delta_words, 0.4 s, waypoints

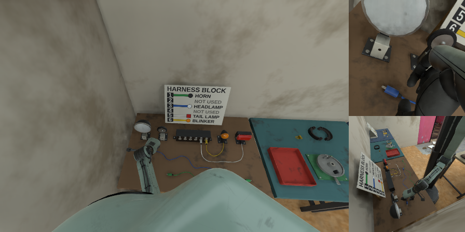R -161 936 434, -10 99 4, 37 0 93, 15, tips 22 32 129, 23 80 131, 8 52 89, -13 48 79. Base. Head -51 52. Camera 973, 0 79 62, 100 0 0

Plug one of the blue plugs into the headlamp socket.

R left 8 down 40 away 14 ccw 2 open 1t500499500i500500499m500500500r500500500 B500500500
